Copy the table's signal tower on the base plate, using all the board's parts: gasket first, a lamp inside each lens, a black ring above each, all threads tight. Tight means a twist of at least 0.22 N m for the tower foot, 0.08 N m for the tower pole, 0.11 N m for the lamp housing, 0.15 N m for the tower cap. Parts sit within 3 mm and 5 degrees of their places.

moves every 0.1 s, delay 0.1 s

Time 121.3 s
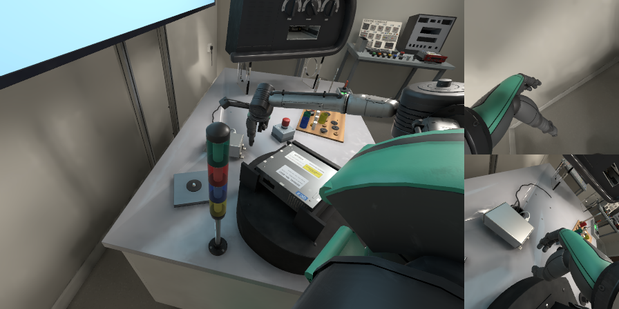C541 R531607401502600496519503598038t515520624i524572625m506573625r490540566l479539559e587537322 L380614257501600499597499478096t515512623i521394624m504394625r487393622l472396602e412585168 E458538

R567492511501525500500t500502500i500498500m500499500r499500500
R568495507501523500500t500505499i500497499m500497499r500500498l500501499
R569499501501522499500t500501500i500501500m500499500r501500500l500500501
R569502497501520499500i500502500m500501500l500500501
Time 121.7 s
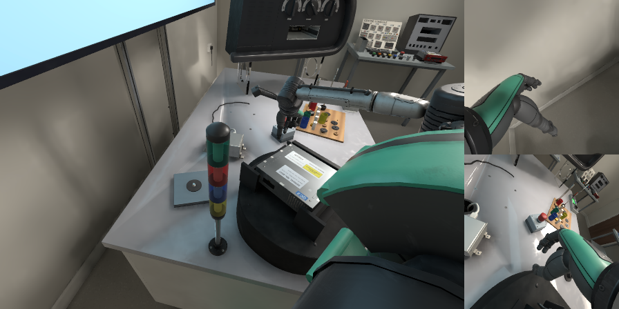C541 R559605404501600497550502586031t515524624i524569625m506570625r490540565l479539559e595535316 L380614257501600499597499478096t515512623i521394624m504394625r487393622l472396602e412585168 E458538

R568506492501518500500m500501501e518499480 Le500500501
R567510489501517500500
R565513485501515500500
R565517481501513499500
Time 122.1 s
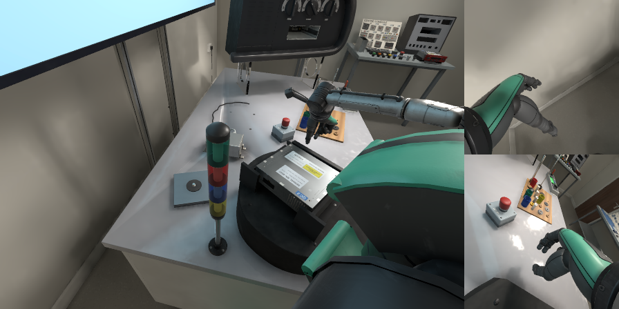C541 R586609400500600498570501572034t515522624i524571625m506571626r491540566l479539560e602534308 L380614257501600499597499478096t515512623i521394624m504394625r487393622l472396602e412585169 E458538

R562520478501511499500
R559523476501511499500
R556527474501511500500e510500483
R551530474500510500500
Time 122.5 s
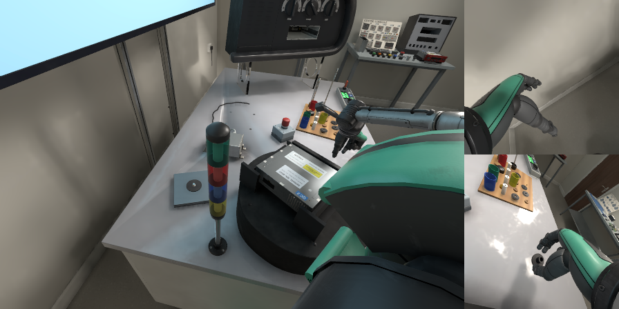C541 R610619391500600500580500560034t515522624i524571625m506571626r491540566l479539560e607533300 L380614257501600499597499478096t515512623i521394624m504394625r487393622l472396602e412585169 E458538

R538527479
R524521486
R511512493
hold
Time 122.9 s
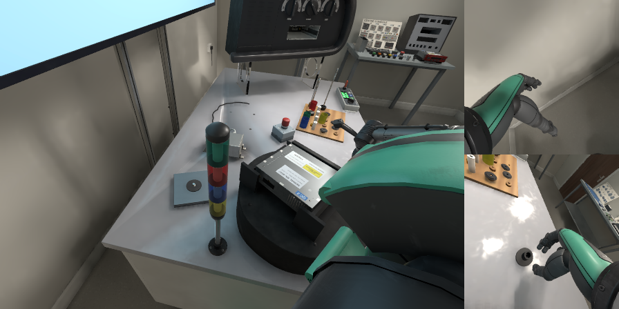C541 R622628384500600499583500556034t515522624i524571625m506571626r491540566l479539560e607533299 L380614257501600499597499478096t515512623i521394624m504394625r487393622l472396602e412585168 E458538

R500500499
hold
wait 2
R497507506
R495514512
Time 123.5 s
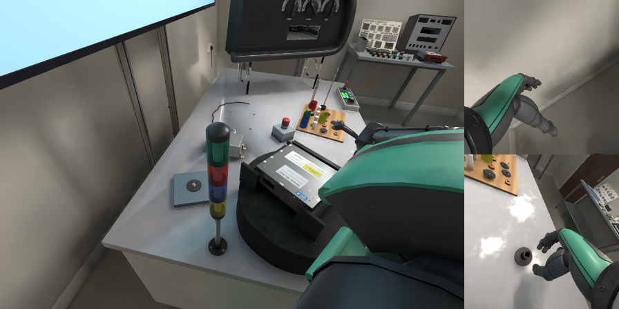C541 R622628384500600499583500556034t515522624i524571625m506571626r491540566l479539560e607533300 L380614257501600499597499478096t515512623i521394624m504394625r487393622l472396602e412585169 E458538

R494520513
R497522509
R498519504
R499512501
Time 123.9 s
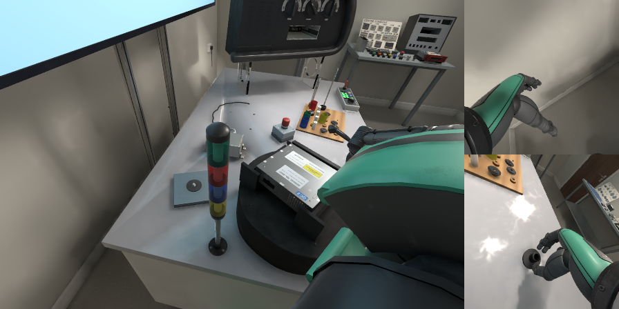C541 R620636389500600499583500556034t515522624i524571625m506571626r491540566l479539560e602536308 L380614257501600499597499478096t515512623i521394624m504394625r487393622l472396602e412585168 E458538

R500505500501500500500
hold
R500500500
Rt500503500i500498500m500496499
